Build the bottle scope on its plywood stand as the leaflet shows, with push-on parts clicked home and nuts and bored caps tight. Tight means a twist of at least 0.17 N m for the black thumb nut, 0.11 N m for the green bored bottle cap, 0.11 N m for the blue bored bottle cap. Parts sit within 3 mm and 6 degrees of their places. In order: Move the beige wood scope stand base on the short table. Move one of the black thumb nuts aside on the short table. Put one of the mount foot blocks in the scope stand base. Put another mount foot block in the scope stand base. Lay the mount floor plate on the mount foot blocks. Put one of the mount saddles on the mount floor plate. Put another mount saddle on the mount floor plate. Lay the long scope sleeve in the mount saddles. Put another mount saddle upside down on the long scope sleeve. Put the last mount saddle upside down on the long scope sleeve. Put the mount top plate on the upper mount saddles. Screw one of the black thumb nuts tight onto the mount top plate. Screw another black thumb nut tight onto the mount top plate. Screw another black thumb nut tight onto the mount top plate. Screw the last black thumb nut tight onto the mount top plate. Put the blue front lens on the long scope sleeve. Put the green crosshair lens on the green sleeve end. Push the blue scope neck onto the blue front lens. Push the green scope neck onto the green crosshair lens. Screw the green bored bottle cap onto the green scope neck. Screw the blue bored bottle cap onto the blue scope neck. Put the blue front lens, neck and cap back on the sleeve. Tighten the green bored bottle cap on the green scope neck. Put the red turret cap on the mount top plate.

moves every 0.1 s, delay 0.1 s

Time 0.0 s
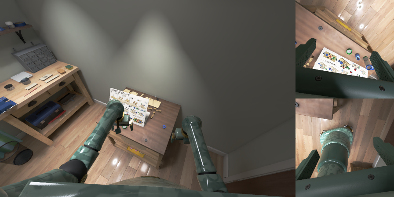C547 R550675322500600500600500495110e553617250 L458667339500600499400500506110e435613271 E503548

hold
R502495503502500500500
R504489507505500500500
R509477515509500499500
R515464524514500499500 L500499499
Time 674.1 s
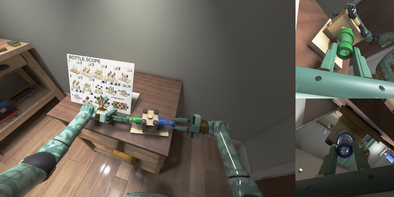C547 R528629328402507518493575434031e576615247 L474629334598508483492436424031e411604274 E503548

R499500499478500503509 L501499499519500498500e507506494
R500500499476500503500 L500499499522500498500
R500499499475500503500 L500500499523500498500
R500499499473500503500 L500500500524500498500
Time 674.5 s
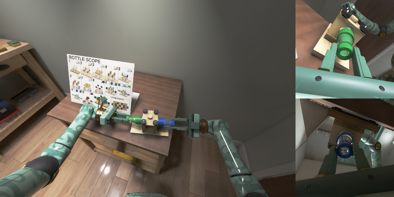C547 R527629328401509515490544411031e580613249 L474629334599510487491467406031e413607271 E503548

R501500499472500503500e511496505 L500500500525500497500
R501500499471500503500 L500499500526500497500
R501500499470500503500 L500499499526500497500
R501500499470500503500 L500500499526500497500
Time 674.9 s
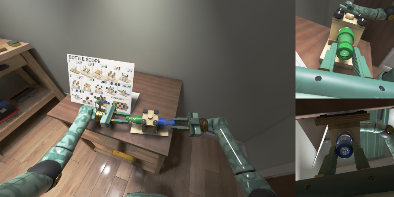C547 R527629328401510511490507401031e584612250 L474629334599510490490501401031e415608269 E503548

R500499499472500503500 L500500500526500498500
R500499499472499503500e507495507 L500500500525500498500e511505495
R501500499474499502500 L500500499523500498500
R500500499476500502500 L500499499522500498500
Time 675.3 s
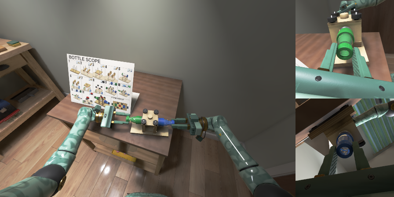C547 R527629328401509506491463407031e588609253 L474629334599509494491539408031e419611266 E503548

R500499499478500502500 L500499499520501498500
R500499499480500502500 L500499499517501498500
R500499499489500501500 L500500500510500499500
R500499499497500500515 L501499500503500499514
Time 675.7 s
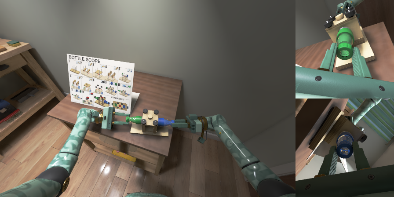C547 R527629328400508503492436424031e591607256 L474629334600508496492563423031e422612265 E503548

R500500499500500500508 L500499499500500500508
R500500500500500500497 L500499499500500500500
L500500500
R500499500500500500497
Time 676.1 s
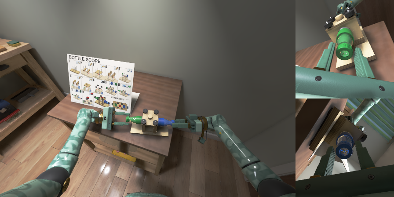C547 R527629328400508503492436424042e591607256 L474629334600507496492563423039e422612265 E503548

hold
hold
hold
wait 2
R500500499515500499500 L500499499487500501500e498499501
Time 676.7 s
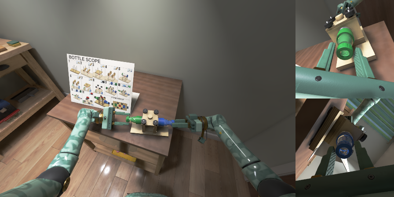C547 R527629328400508503492435424039e591607256 L474629334600507496492563423039e422612265 E503548

R500500500530500497500 L499499499474500503500
R500500500538500496500 L499500500466500504500
R500500500542500496500e485510489 L499500500463500504500
R501499501546500496500 L499499500460500504500
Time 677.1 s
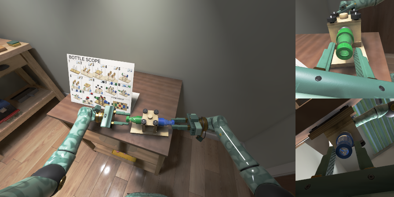C547 R528629328401510508490484402039e587610252 L474629334599510492490520403039e417610268 E503548

R500499500547500495500 L499500500458500504500e489492510
R500500500546500495500 L499499500459500504500
R500500501544500495500e480507493 L500499499461500504500
R499499500540500496500 L500500500465500504500
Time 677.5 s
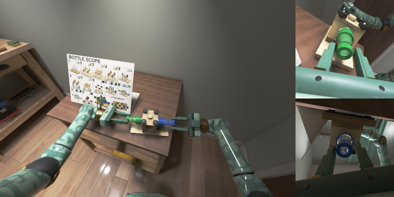C547 R528629328401509515491545411039e581613249 L474628334599509486490466406039e413607271 E503548

R499499500533500497500 L500500500471500504500
R500500500520500498500 L500500500482500502500
hold
L500499499
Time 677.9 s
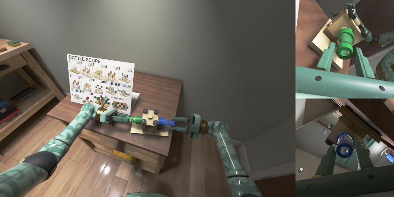C547 R528629328402506518493577436039e575615247 L474629334598507483492435425039e411604275 E503548

hold
R500499500500500500497 L500500499500500500497
R500499500500500500496 L500500500500500500496
hold
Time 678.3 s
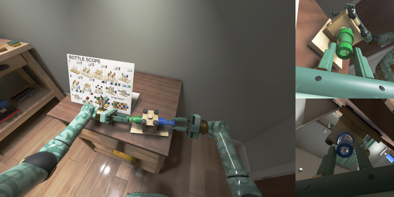C547 R528629328402506518493577436035e575615247 L474629334598507483492435425035e411604275 E503548

R500500499500500500497 L500499500501500500497
hold
R500499500500500500497 L500499499500500500497
R500499500
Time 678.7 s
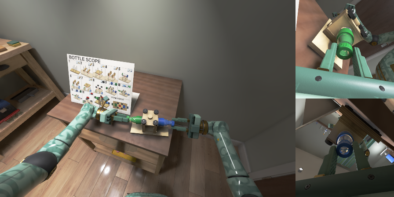C547 R528629328402506518493577436031e575615247 L474629334598508483492435424031e411604275 E503548

hold
R500500499498500500496 L500500500501500500500
R499500499492500501509 L501500500507500499500
R499500500484500502500e503499502 L501499500515500499496
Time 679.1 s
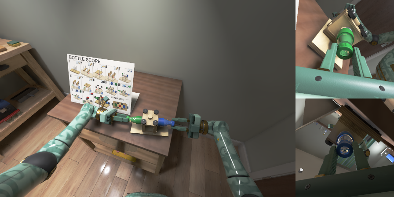C547 R528629328402507518493573432031e576615247 L474629334598508483492438422031e411604275 E503548

R499500500479500502500 L501499499519500498509
R499500499476500502500 L501500499521500498500
R499500499474500503509 L501500499523500498500e508507493
R499500499473500503500 L501500499525500497500
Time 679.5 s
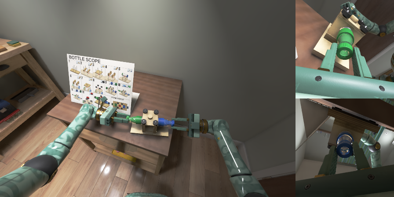C547 R527629328402509515491549413031e579614248 L474629334599510486491462408030e412605272 E503548

R500500499471500503500 L501500500526500497500
R500500499470500503500 L501500500526500497500
R500500499471500503500e509495506 L501499499526500497500
R500500499471499503500 L501500499526500498500
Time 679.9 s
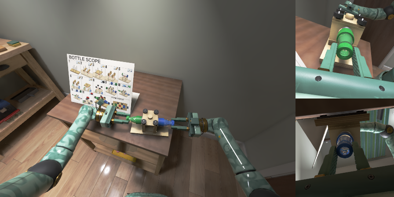C547 R527629328401510510490501401031e585611251 L474629334599510490490506401030e416609269 E503548

R500499499471500503500 L501500500526500498500
R500499499472500502500 L501500500525500497500
R500499499473500502500 L501500499523500497500e512505495
R500500499475500503500 L501499499522500498500
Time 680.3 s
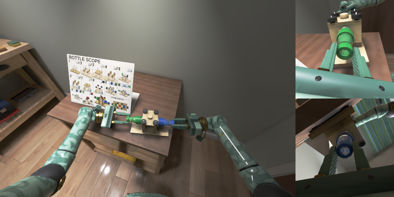C547 R527629328401510506491459409031e589608254 L474629334599508494491543410030e420611266 E503548

R500500499478500503500 L501499500520500498500
R499500499481500502514 L500500499517500498514
R499499499489500501508 L500500499510500499509
R500499499
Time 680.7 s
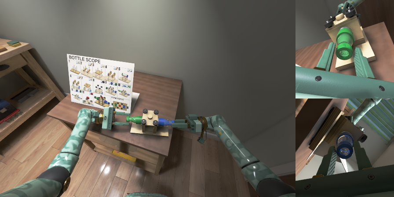C547 R527629328400507503493436424039e591607256 L475629334600507496492563423039e423612265 E503548

hold
R500500500503500499500 L500499500498500500500
R500500500514500498500e494505497 L500499500487500501500
R500499500528500497500 L499499500475500503500
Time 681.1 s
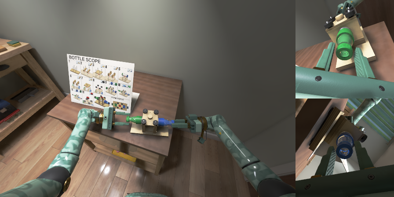C547 R527629328400509504492443419039e590607255 L475629334600508495492557418039e422612265 E503548

R501499500538500497500 L498499500467500504500
R501500500543500496500 L498499500463500504500e488493508
R500500501545500495500 L499500499460500504500
R500499501547500495500e481510490 L500500499458500504500
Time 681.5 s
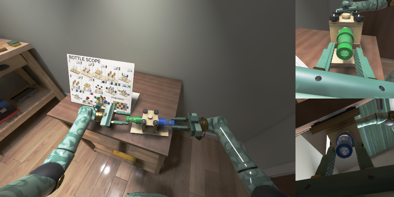C547 R528629328401510510490493401039e587610252 L474629334599510491490513401039e417610268 E503548

R500499500546500495500 L499499500459500504500
R500500500544500495500 L499499500461500504500
R500500500540500496500 L500499500464500504500
R499499500534500497500e483505497 L500499500470500503500
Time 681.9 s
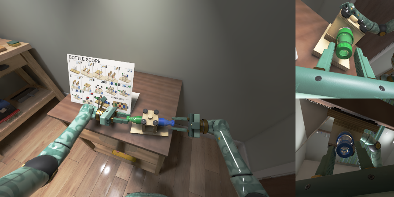C547 R528629328402508516491558419039e579614248 L474628334598509485490453412039e412606272 E503548

R499499500520500498500 L500500499483500502500
L500500499494500501500
hold
hold
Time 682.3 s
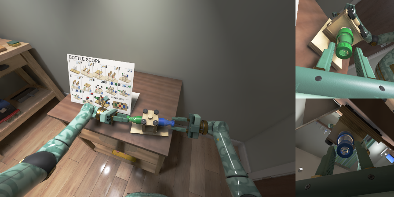C547 R528629328402506518493577436039e575615247 L474629334598508483492435425039e411604275 E503548

R500500500500500500497 L500499500501500500497
R500500500500500500496 L500499500501500500509
L500500500500500500497
R500499499500500500497
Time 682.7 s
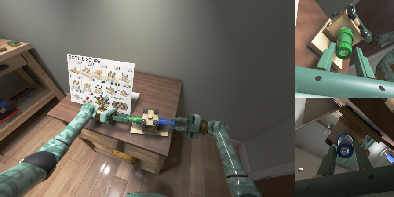C547 R528629329402506518493576436035e575615247 L474629334598508483492435424034e411604275 E503548

L500500499500500500497
R500500499500500500497 L500499499
L500499499500500500497
hold
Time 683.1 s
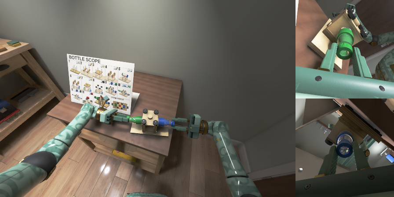C547 R528629328402506518493577436031e575615247 L474629334598508483492435425030e410604275 E503548

R500499500499500500500 L500500500502500500500
R499499500492500500500 L501500500508500499496e505503497
R499500500484500501496 L501500500514500498509
R499500499478500502509 L501500499519500498500
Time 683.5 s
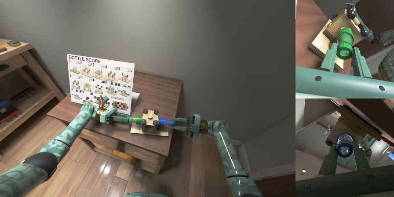C547 R528629328402507518493571430031e575615247 L474629334598508483491441420030e411604274 E503548

R499500499476500503500 L501500500522500498500
R499500499474500503500 L501500500523500498500
R499500499472500503500e509496505 L501500500524500497500
R499500499472499503500 L501500500525500497500
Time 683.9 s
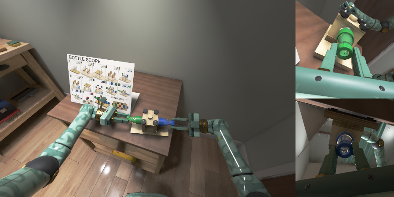C547 R527629328401509514490539408031e580613249 L474629334599510486490471405030e413606272 E503548

R499500499471499503500 L501500499526500498509
R500500499470500503500 L501500499527500498500e510508492
R500500499471500503500 L501500499526500497500
R500500499472500503500 L501500500525500497500
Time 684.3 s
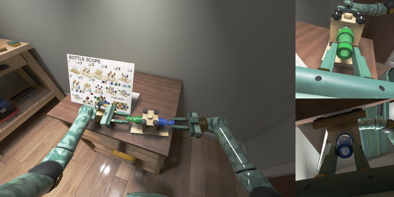C547 R527629328401510509490489401031e586610252 L474629334599510491490516402031e417609268 E503548

R500500499472500502500 L501500500525500497500
R500500499473500502500e506496506 L501500499524500497500
R500500499475500503500 L501500499522500498500
R500499499478500502500 L501500500520500498500
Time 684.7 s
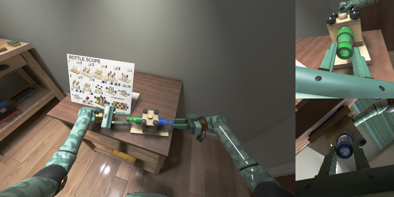C547 R527629328401509505491454411031e589608254 L474629334600508495491547412031e420611266 E503548

R500499499481500502515 L501500500517500498514
R499499499489500501508 L500500499510500499508
R499499500 L500499500503500500497
L500499500500500500497
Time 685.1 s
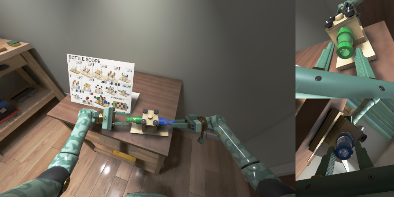C547 R527629327400508503492435424039e591607256 L474629334600507496492564423039e422612265 E503548

R501500500503500500500 L500499500498500501500
R501500500515500499500 L500500499487500502500e498498502
R501500500528500497500 L499499499475500503500
R500499500537500496500 L499499500467500503500
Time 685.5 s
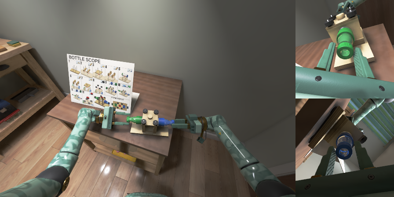C547 R527629328401509505491454412039e589608255 L475629334599509494491547412038e420611266 E503548

R501500500542500496500e486510489 L499499500462500504500
R501500500545500495500 L499499500460500504504
R500500500547500495500 L499500499459500504500e490493510
R500499500546500495500 L499499500459500504497
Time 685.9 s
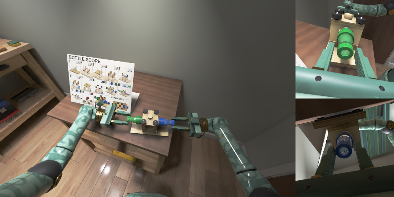C547 R528629328401510511490511401039e585611251 L474629334599510489489497401042e415608269 E503548

R500499501544500496500 L500499500461500505500
R499499500540500496500e480506495 L500500500465500504500
R499499500533500496500 L500500500471500503509
R500500500520500497500 L500499499482500502500
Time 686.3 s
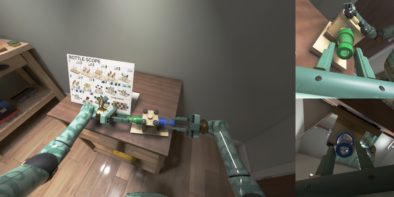C547 R528629328402507518493572431039e575615247 L474629334598508483491439421041e412604275 E503548

R500500500 L500499499494500501497
hold
hold
L500500500
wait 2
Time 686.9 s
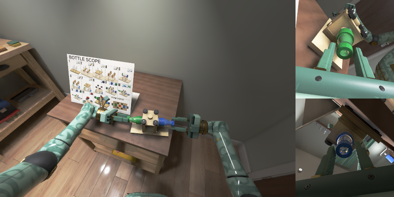C547 R527629328402507518493577436039e575615247 L474629334598508482492435425038e411604275 E503548

R500499500500500500497 L500499500500500500497
R500499499500500500496 L500499500500500500496
R500500499500500500509
R500500500500500500497 L500500499500500500497
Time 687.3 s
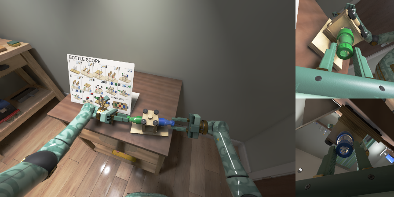C547 R528629328402507518493576436035e575615247 L474629334598508482492435425034e411604275 E503548

hold
L500500500500500500497
R500500499500500500497
hold
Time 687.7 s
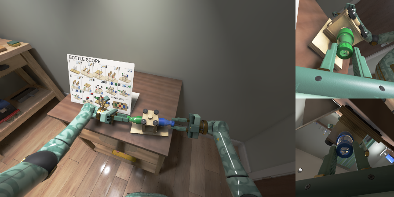C547 R527629328402507518493576436030e575615247 L474629334598508482492435425030e411604275 E503548

R500499499499500501500 L500499499502499500496
R499499500492500501500 L500499499508499499509
R499499500484500502500 L501499500514500498500
R499499499479500502496 L501500500519500498500
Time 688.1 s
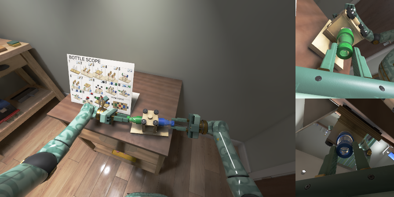C547 R527629328402507517492568427030e577615248 L474629334598508484491444418031e412604274 E503548

R499500499476500503509e508498503 L501500499521500498500
R499500499474500503500 L501500499523500498500
R499499500472499503500 L501500500525500497509e509507492
R499499500471499503500 L501500500526500497500
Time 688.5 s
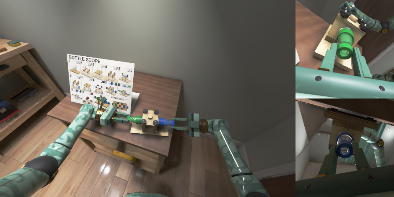C547 R527629328401509514490539409030e580613249 L474629334599510487490471405031e412606272 E503548

R499500499471500503500 L501500499526500497500
R499500499471500503500 L500500499526500498500
R500500500471500503500e508495507 L500500500526500498500
R500500500471500503500 L501500500526500497500
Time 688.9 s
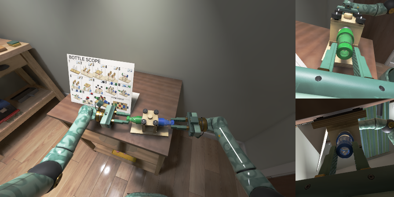C547 R527629328401510509490495401030e585611252 L474629334599510491490511401031e416609269 E503548

R500499499472500503500 L501500499525500497500
R500499499474500502500 L501500499523500497500e511505495
R500499500475500502500 L500499500522500498500
R499500500477500502500 L500500500520500498500
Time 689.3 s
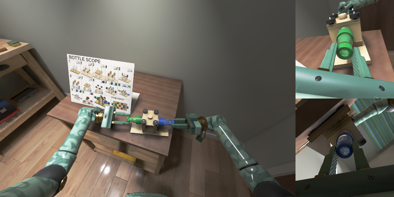C547 R527629328401509505491455411030e589608254 L474629334599508494491547412031e420611266 E503548

R499500499481500502514 L500500500517500498515
R500499499489500501509 L501500499510500499508
hold
R500500500 L500499500
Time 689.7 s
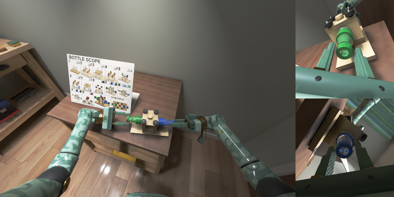C547 R527629328400508503493435424039e591607257 L475629334600508496492564423039e422612265 E503548

R500500500503500500500 L500499500498500500500
R500500500515500499500 L500499500487500501500
R501500499528500497500e491507492 L499499500475500503500e492497504
R501500499538500496500 L499499500467500504500
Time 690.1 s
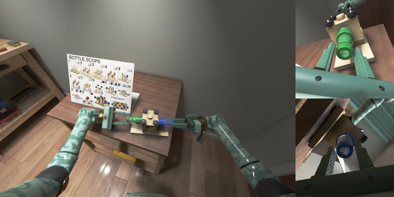C547 R527629328401509505491454412039e589608255 L475629334599509494491547412039e420611266 E503548

R501500500543500496500 L499500500462500504500
R500500501545500495500 L499500499460500504500
R500500500547500495500e482510489 L500499499458500504500e489492509
R500499500546500495500 L500499500459500505500
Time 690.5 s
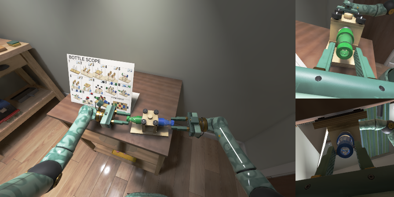C547 R527629328401510511490511401039e585611251 L474629334599510489489497401039e415608269 E503548

R500499501544500496500 L500500500461500505500
R500499500540500496500e481506495 L500500500465500504500
R500499500533500496500 L499499500471500503500
R500500500520500498500 L499499499482500502500
